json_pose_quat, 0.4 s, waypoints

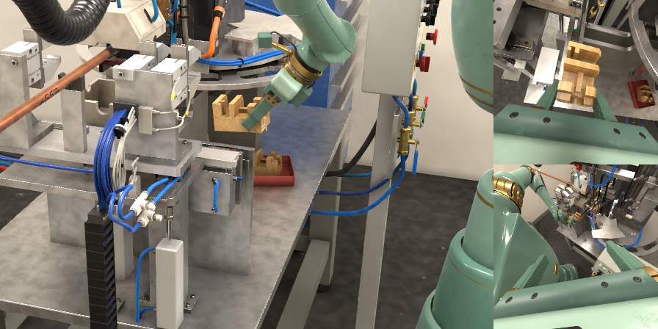R 281 -44 807, 0 76 -65, 100 6 7, 110. L 261 460 347, 45 42 -79, 68 -73 0, 57. Camera -959 1200 904, 78 -46 -42, -50 -87 3
{"right": {"position": [0.281, -0.044, 0.807], "rotation": [0.281, -0.612, -0.670, -0.311], "gripper": 0.110}, "left": {"position": [0.261, 0.460, 0.347], "rotation": [0.121, -0.879, -0.346, -0.305], "gripper": 0.057}}

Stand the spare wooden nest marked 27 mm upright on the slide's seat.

{"right": {"position": [0.281, -0.045, 0.808], "rotation": [0.284, -0.614, -0.668, -0.311]}, "left": {"position": [0.231, 0.525, 0.337], "rotation": [0.150, -0.853, -0.360, -0.346], "gripper": 0.047}}
